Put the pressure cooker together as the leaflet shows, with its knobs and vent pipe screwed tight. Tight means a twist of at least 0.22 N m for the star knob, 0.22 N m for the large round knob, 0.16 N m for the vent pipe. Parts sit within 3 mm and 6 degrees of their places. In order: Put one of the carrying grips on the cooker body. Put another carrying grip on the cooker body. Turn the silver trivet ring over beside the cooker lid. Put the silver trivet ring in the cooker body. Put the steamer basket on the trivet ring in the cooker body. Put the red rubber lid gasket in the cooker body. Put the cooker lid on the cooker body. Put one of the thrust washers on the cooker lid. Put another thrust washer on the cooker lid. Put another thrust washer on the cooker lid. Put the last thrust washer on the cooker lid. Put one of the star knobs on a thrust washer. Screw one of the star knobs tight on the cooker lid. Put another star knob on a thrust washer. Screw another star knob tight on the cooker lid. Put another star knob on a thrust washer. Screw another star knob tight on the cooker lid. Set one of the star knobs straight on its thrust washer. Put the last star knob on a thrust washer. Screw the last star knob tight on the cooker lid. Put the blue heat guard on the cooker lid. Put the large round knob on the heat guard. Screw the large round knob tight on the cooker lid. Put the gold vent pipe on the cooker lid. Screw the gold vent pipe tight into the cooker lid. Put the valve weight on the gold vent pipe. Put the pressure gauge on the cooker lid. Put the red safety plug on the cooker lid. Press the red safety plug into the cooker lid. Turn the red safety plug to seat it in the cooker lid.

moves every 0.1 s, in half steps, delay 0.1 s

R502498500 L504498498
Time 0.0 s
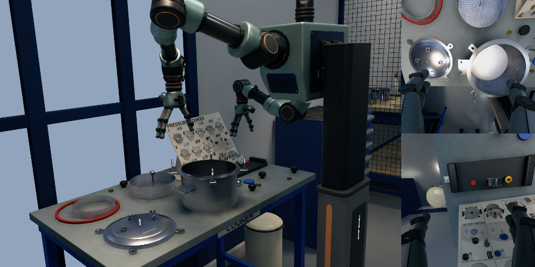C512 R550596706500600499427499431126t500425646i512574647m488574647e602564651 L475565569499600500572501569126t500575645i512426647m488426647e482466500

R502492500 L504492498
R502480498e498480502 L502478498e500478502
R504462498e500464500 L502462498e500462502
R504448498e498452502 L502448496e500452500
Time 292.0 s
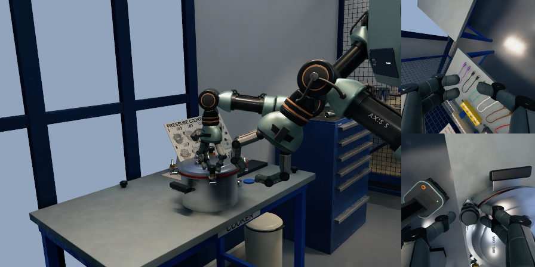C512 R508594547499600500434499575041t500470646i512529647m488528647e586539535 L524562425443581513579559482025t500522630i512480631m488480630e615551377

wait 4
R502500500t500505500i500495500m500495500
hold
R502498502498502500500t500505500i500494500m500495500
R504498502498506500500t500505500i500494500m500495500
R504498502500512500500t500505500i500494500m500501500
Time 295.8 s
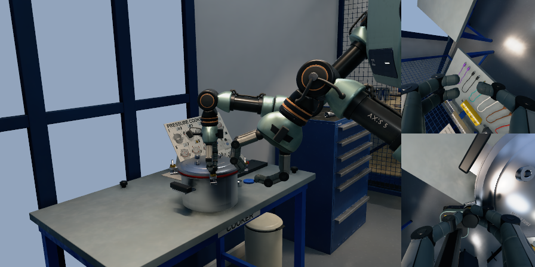C512 R506594546499600501516499599016t500483644i512512644m488522647e585539535 L523562425443581513579558482025t500522630i512480631m488480630e615551377

Ri500489496
Rt500515494i500492497m500484495
Rt500505498i500497499m500494499
R512498501500496500500t500500499i500501500m500499500
R512498501500494498500t500499500i500502500m500501500
R512498501500486498500t500498499i500504499m500502499
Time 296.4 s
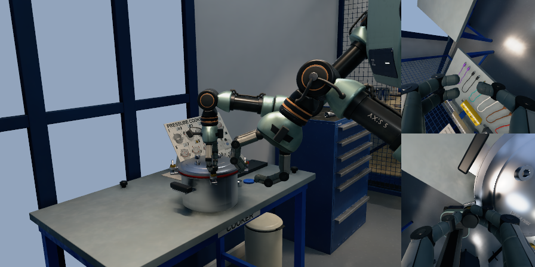C512 R506594546498600501516499599020t500481644i512512645m488524648e585539535 L523562425443581513579558482025t500522630i512480631m488480630e615551377

R510498501500448500500t500498500i500505500m500503499
R510498501500410500500t500491500i500515501m500505499
R510498501500390500500t500490501i500517502
R506498503500384500500t500491501i500515502m500501500
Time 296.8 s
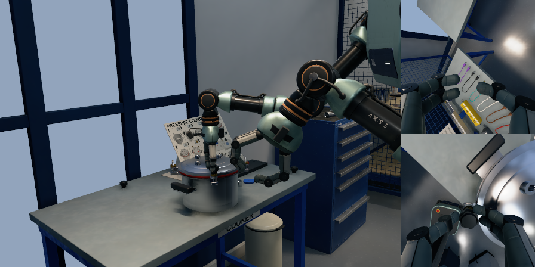C512 R507594547499600501482499598030t500476645i512519645m488528647e586540535 L524562425443581513579558482025t500522630i512480631m488480630e615551377

R504498502500384500500t500498501i500505501
R502500502500384500500i500499500
R502500502500386500500t500502500
R502498502500386500500
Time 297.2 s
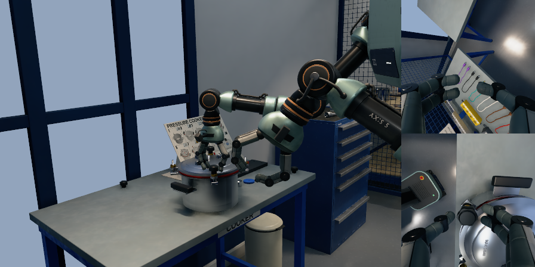C512 R508594548499600500415499552043t500469646i512531647m488529647e586540535 L524562425443581513579559482025t500522630i512480631m488480630e615551377

R502498502500388500500
R502498502500394500500
R502498502500430500500
R502496502500474500500
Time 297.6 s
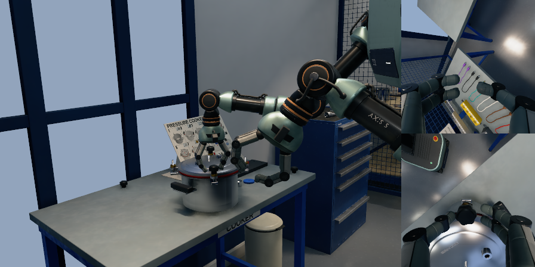C512 R508594549499600499403499474042t500470645i512529647m488529647e586540535 L524562425443581513579559482025t500522630i512480631m488480630e615551377

R502498500
hold
R504498500500500500500
hold
R506498501500520500500
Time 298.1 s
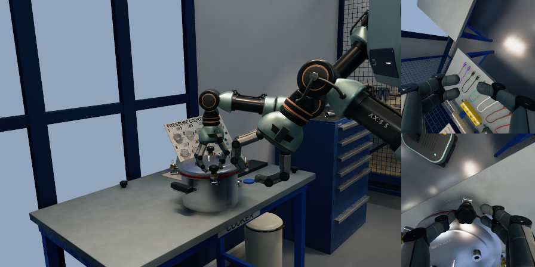C512 R508594549500600499407499463042t500470645i512529647m488529647e586540535 L524562425443581513579559482025t500522630i512480631m488480630e615551377

R510498499500556500500
R512498499500564500500
R508498501500536500500
R504498500500510500500
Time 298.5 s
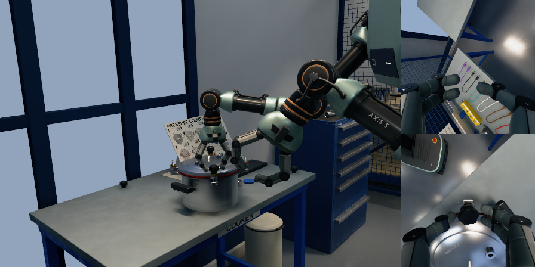C512 R509594548500600499400500492042t500470645i512529647m488529647e587541535 L524562425443581513579559482025t500522630i512480631m488480630e615551377

hold
hold
Rt500505500i500495500m500494500
hold
R504498500500502500500t500505500i500495500m500494500
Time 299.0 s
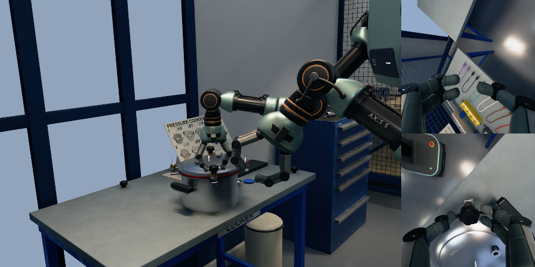C512 R509594548500600499400500496040t500471645i512528647m488528647e587541535 L524562425443581513579559482025t500522630i512480631m488480630e615551377

R504498500500506500500t500505500i500495500m500494500
R502498500500512500500t500505500i500495500m500498500
R504498500500516500500t500505500i500500499m500499499
R504498500500512500500t500503499i500498499m500496499
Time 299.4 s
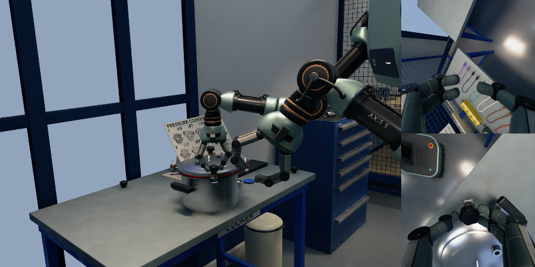C512 R509594548500600499400500501029t500477646i512523647m488523647e587541535 L524562425443581513579559482025t500522630i512480631m488480630e615551377

Rt500506498i500495499m500492498
Rt500508497i500492498m500489497
Rt500509497i500492498
Rm500491497
R504498500500502502500t500511496i500491498m500489497
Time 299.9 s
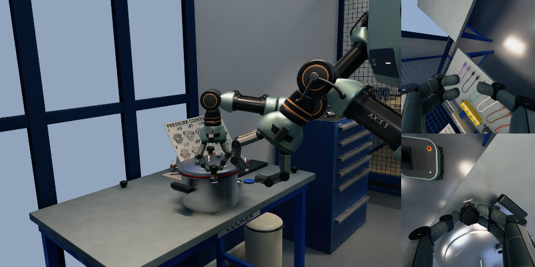C512 R509594548500600499400500506027t500478646i512522646m488522647e587541535 L524562425443581513579559482025t500522630i512480631m488480630e615551377

R504498500500508502500t500519492i500486495m500484494
R504498500500516500500t500522490i500483494m500481493
R502496500500532500500t500523490i500482494m500479493
R502496500500542500500
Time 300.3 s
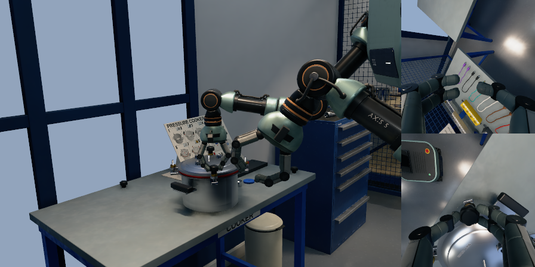C512 R510594548499600499401499514023t500481644i512520646m488521646e587541535 L524562425443581513579559482025t500522630i512480631m488480630e615551377

R504496500500532500500
hold
R502498500i500483494
Rt500519492i500483494
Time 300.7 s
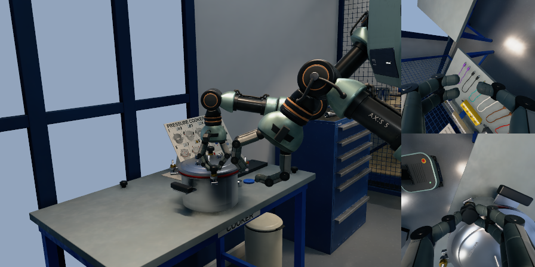C512 R510594548499600500405499531019t500482644i512520646m488517646e587541535 L524562425443581513579559482025t500522630i512480631m488480630e615551377

R502498498500506500500
R502498498500530500500t500520491
R502500496500552500500
R502500496500542500500t500520491m500484494
hold
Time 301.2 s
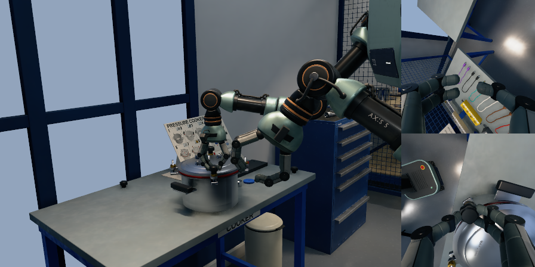C512 R510594548499600500413500549019t500482644i512520646m488516646e587541535 L524562425443581513579559482025t500522630i512480631m488480630e615551377

Ri500481493
Rm500485494
Rt500519491m500489495
R499496492
Rt500515494i500484495m500492497
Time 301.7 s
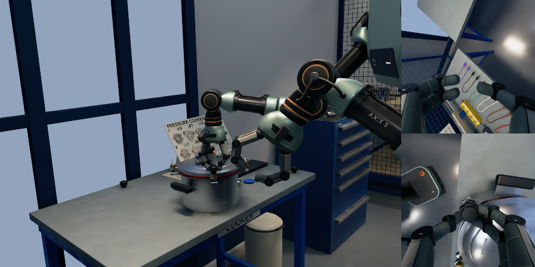C512 R510594549499600500417500555016t500483644i512522647m488512645e587541535 L524562426443581513579559482025t500522630i512480631m488480630e615551378

Rt500505498i500494499m500497499
R497496494500498502500t500499500i500499500m500501500
R497498494500494502500t500498500i500501500m500502500
R499498492498484500500t500498499i500501499m500503499
R497498492498448500500t500498500i500502500m500504500
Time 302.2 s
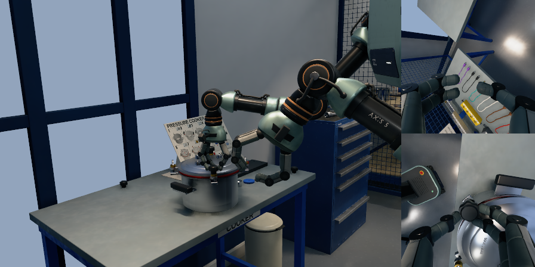C512 R510594549499600500415499553022t500480644i512525647m488514645e587541535 L524562426443581513579559482025t500522630i512480631m488480630e615551378

R498498496500410500500t500491501i500506500m500513501
R500498496500388500500t500490501i500507500m500514501
R502496496500384500500t500491501i500503500m500513501
R504496500500384502500t500497500i500499499m500505500
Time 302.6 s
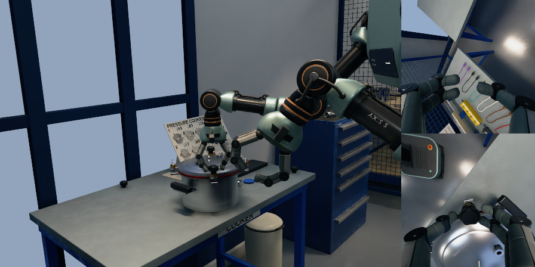C512 R509594548500600499400500492041t500471645i512531647m488528646e587541535 L524562425443581513579559482025t500522630i512480631m488480630e615551377

R504498502500386500500m500499500
R502500504500384500500t500502500
R500498504500384500500i500499500
R500498502500386500500
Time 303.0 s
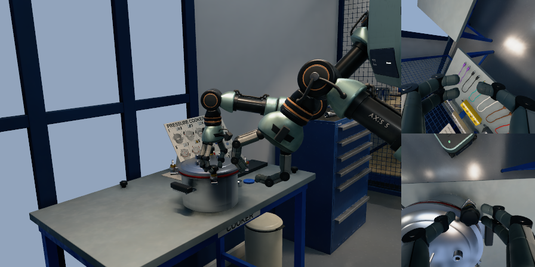C512 R508594549500600499439499421042t500470645i512529646m488529646e587541535 L524562425443581513579559482025t500522630i512480631m488480630e615551377

R500496502500394500500
R502496500500430500500
R504498500500474500500
hold
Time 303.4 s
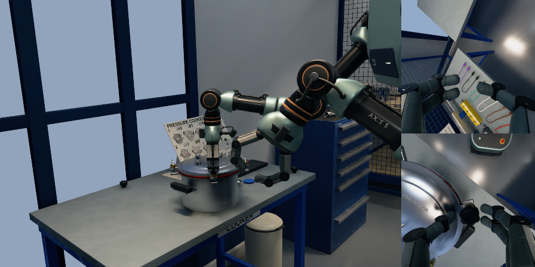C512 R508594549501600499495499400041t500471645i512529646m488529646e587541536 L524562425443581513579559482025t500522630i512480631m488480630e615551377

hold
R502498502500476500500
R500498500500450500500
R500498500500438500500
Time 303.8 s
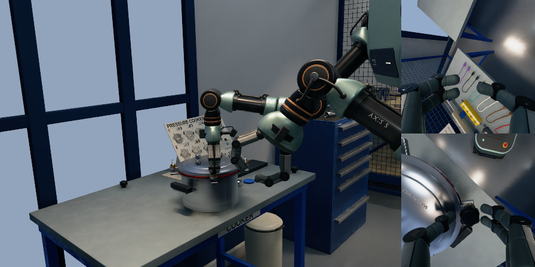C512 R507594549501600500507499400041t500471645i512529646m488529646e587541535 L524562425443581513579559482025t500522630i512480631m488480630e615551377

R500498498500440500500
R502498500500462500500
R502498500
hold
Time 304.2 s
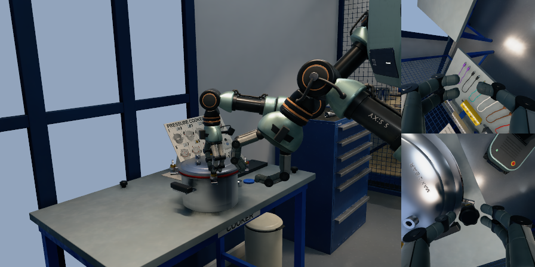C512 R507594548502600500540499409041t500471645i512529646m488529646e587540535 L524562425443581513579559482025t500522630i512480631m488480630e615551377

hold
Rt500505500i500495500m500495500
hold
R502498500500502502500t500505500i500495500m500495500
R502498500500506502500t500504500i500495500m500495500
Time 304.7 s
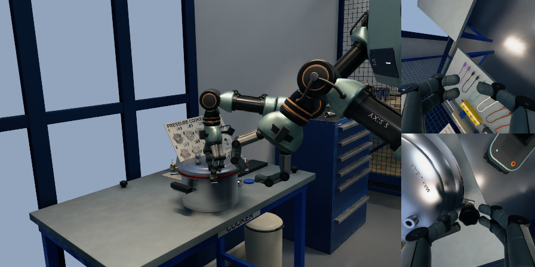C512 R507594548502600500540499408033t500475645i512525646m488525646e586540536 L524562425443581513579559482025t500522630i512480631m488480630e615551377

R504498500500512500500t500504500i500496500m500495500
R504498502500516500500t500501500i500499500m500499500
R502500502500512500500t500504499i500498499m500498499
Rt500508497i500495498m500495498
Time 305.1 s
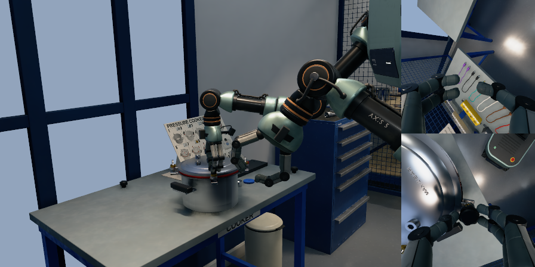C512 R507594548501600500532500405030t500476646i512523647m488523647e587540535 L524562425443581513579559482025t500522630i512480631m488480630e615551377

Rt500510497i500493498m500492498
Rt500509497m500493498
R502498500500502500500t500511496i500491497m500490497
R504498500500508500500t500518493i500485496m500485495
R504498500500516500500t500522491i500482494m500482494
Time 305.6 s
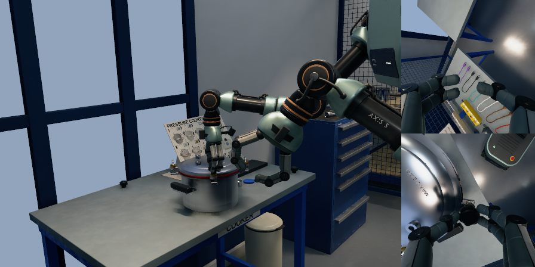C512 R507594548501600500530500405027t500478645i512522646m488522646e587540536 L524562425443581513579559482025t500522630i512480631m488480630e615551377

R504498502500532500500m500482494
R504498502500544500500
R504498500500532500500t500522491
R502498500t500520491i500485495m500483494
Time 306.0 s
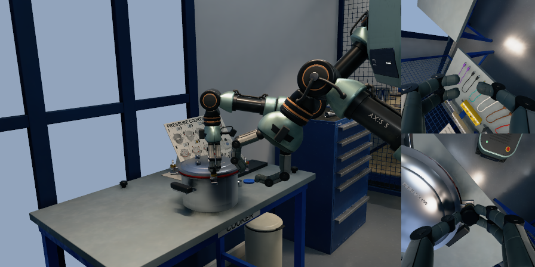C512 R507594549501600500508500400020t500482644i512518645m488520646e587540536 L524562425443581513579559482025t500522630i512480631m488480630e615551377

hold
Ri500487495
R498500500500506502500
R500500500500530502500
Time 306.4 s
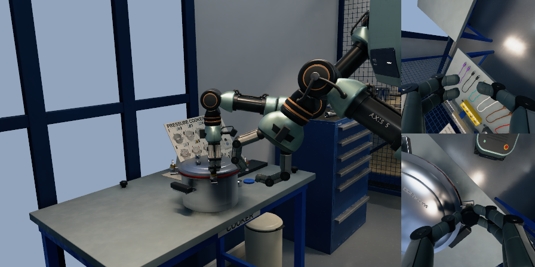C512 R508594549502600500505499400019t500482644i512517645m488521646e587540536 L524562425443581513579559482025t500522630i512480631m488480630e615551378

R500500500500550500500
R498500500500540500500
Ri500488496m500478493
Rt500518492m500477492
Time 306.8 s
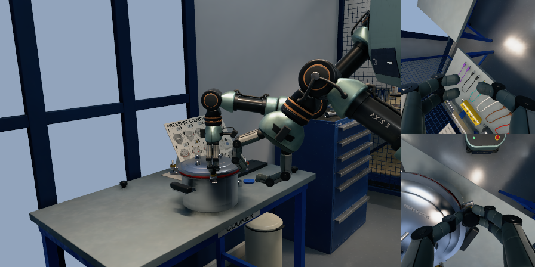C512 R509594549501600499480499402017t500484643i512514644m488522646e587541536 L524562425443581513579559482025t500522630i512480631m488480630e614552378

R496498502i500491497
Rt500514495i500493498m500482495
Rt500505498i500497499m500494499
Rt500500499i500500499m500500499
Rt500499499i500501499m500501499
Rt500499499i500503499m500502499
Rt500497500i500504500m500504500
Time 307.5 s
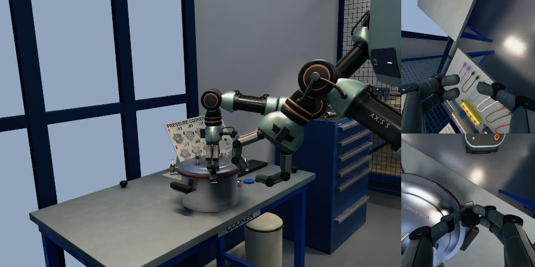C512 R508594549501600499480499402022t500481644i512516645m488525646e587541536 L524562425443581513579559482025t500522630i512480631m488480630e614552378

Rt500492501i500510501m500506500
Rt500490502i500512502
Rt500493501i500512502m500501500
Rt500497501i500506501m500498500
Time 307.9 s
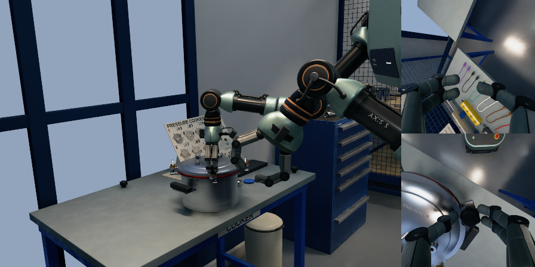C512 R508594549501600499480499402037t500474645i512525646m488530646e587541536 L524562425443581513579559482025t500522630i512480631m488480630e614551377

Ri500500501
Ri500498500
hold
hold
R502498500500528500500i500499500
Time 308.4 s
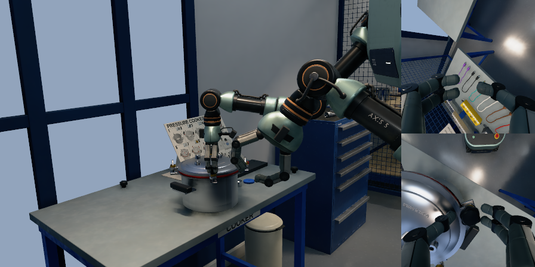C512 R508594549501600499480499402041t500471646i512530647m488529646e587541536 L524562425443581513579559482025t500522630i512480631m488480630e615551377

R500498498500554500500
R500496498500566500500
R500498498500562500500
R502498500500540500500
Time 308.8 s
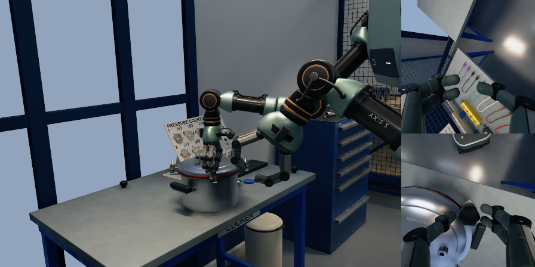C512 R508594549501600499451500413041t500471646i512529647m488529646e587540535 L524562425443581513579559482025t500522630i512480631m488480630e615551377

hold
hold
hold
R502498500500500502500t500505500i500495500m500496500
R502498500500502502500
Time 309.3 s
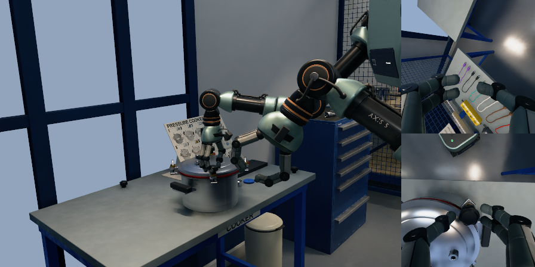C512 R508594549501600499436500423041t500471646i512529647m488529646e586540535 L524562425443581513579559482025t500522630i512480631m488480630e615551377

R502498500500502500500t500505500i500495500m500496500
R504498500500502500500t500505500i500495500m500496500
R504498500500504500500t500505500i500495500m500496500
Rt500500499i500499500m500496501
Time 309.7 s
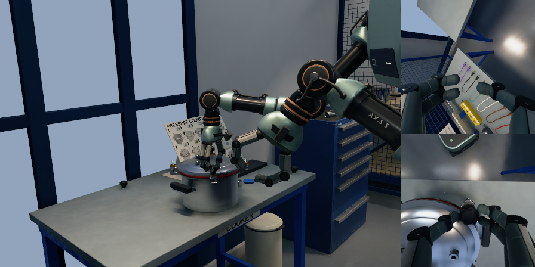C512 R508594549500600499435499424031t500476646i512523647m488524646e587540535 L524562425443581513579559482025t500522630i512480631m488480630e615551377

R502498500500502500500t500505498i500496498m500497499
Rt500515495i500489496m500491497
Rt500523491i500483494m500485494
Rt500524490i500482494m500484494
R502496500500502500500m500483494
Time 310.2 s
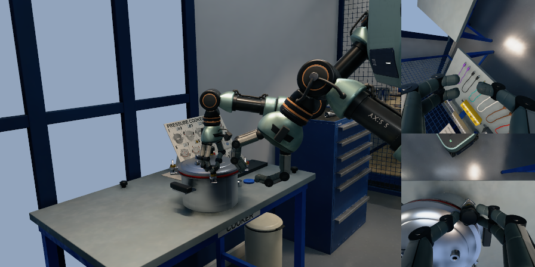C512 R508594549500600499434499425026t500478645i512522646m488522646e587540535 L524562425443581513579559482025t500522630i512480631m488480630e615551377

R502496500500508500500i500482494
R502496500500514500500
R502496500500512500500
hold
